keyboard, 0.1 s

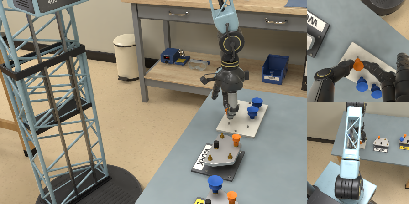R 207 789 1199, 0 100 0, -8 0 100, 16, tips 0 -20 175, 30 108 171, 0 20 177, -30 99 175. Camera 1709, -4 52 85, 100 8 0

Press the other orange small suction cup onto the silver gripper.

> a1 r12 s1 x15
